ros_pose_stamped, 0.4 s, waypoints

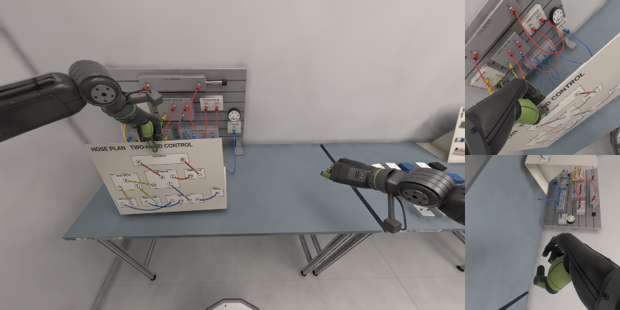R 473 -364 1035, 64 -30 -71, 42 91 0, 10, tips 17 29 106, 18 65 108, 6 43 74, -10 40 66, -21 39 60. L 498 242 1150, -15 1 -99, -99 7 15, 0, tips 15 -41 124, 22 -53 125, 4 -52 125, -13 -51 122, -27 -51 108. Base. Head 0 40. Camera 108 -1 1448, 76 0 -65, 0 -100 0
right_pose: {position: {x: 0.4728, y: -0.3642, z: 1.0349}, orientation: {x: 0.201, y: 0.903, z: -0.082, w: 0.371}}
right_gripper: {position: 0.0105}
right_thumb: {thumb_x: 0.0174, thumb_y: 0.0289, thumb_z: 0.1062}
right_index: {index_x: 0.0178, index_y: 0.0654, index_z: 0.1080}
right_middle: {middle_x: 0.0064, middle_y: 0.0432, middle_z: 0.0739}
right_ring: {ring_x: -0.0102, ring_y: 0.0400, ring_z: 0.0657}
right_little: {little_x: -0.0213, little_y: 0.0390, little_z: 0.0596}
left_pose: {position: {x: 0.4980, y: 0.2421, z: 1.1498}, orientation: {x: 0.678, y: -0.731, z: -0.056, w: 0.054}}
left_gripper: {position: 0.0000}
left_thumb: {thumb_x: 0.0154, thumb_y: -0.0407, thumb_z: 0.1239}
left_index: {index_x: 0.0216, index_y: -0.0535, index_z: 0.1254}
left_middle: {middle_x: 0.0040, middle_y: -0.0520, middle_z: 0.1250}
left_ring: {ring_x: -0.0125, ring_y: -0.0505, ring_z: 0.1221}
left_little: {little_x: -0.0270, little_y: -0.0513, little_z: 0.1084}
base: {forward: 0.0000, left: 0.0000, turn_left: 0.000}
head: {pan: -0.001, tilt: 0.700}

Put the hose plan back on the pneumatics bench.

right_pose: {position: {x: 0.4729, y: -0.3644, z: 1.0348}, orientation: {x: 0.201, y: 0.903, z: -0.082, w: 0.371}}
right_gripper: {position: 0.0108}
right_thumb: {thumb_x: 0.0170, thumb_y: 0.0285, thumb_z: 0.1060}
right_index: {index_x: 0.0178, index_y: 0.0652, index_z: 0.1079}
right_middle: {middle_x: 0.0064, middle_y: 0.0433, middle_z: 0.0737}
right_ring: {ring_x: -0.0102, ring_y: 0.0400, ring_z: 0.0658}
right_little: {little_x: -0.0207, little_y: 0.0391, little_z: 0.0589}
left_pose: {position: {x: 0.5027, y: 0.2448, z: 1.1416}, orientation: {x: 0.678, y: -0.731, z: -0.056, w: 0.053}}
left_gripper: {position: 0.0002}
left_thumb: {thumb_x: 0.0164, thumb_y: -0.0680, thumb_z: 0.1107}
left_index: {index_x: 0.0189, index_y: -0.0315, index_z: 0.1145}
left_middle: {middle_x: 0.0049, middle_y: -0.0436, middle_z: 0.1202}
left_ring: {ring_x: -0.0115, ring_y: -0.0460, ring_z: 0.1197}
left_little: {little_x: -0.0270, little_y: -0.0512, little_z: 0.1083}
base: {forward: 0.0000, left: 0.0001, turn_left: 0.000}
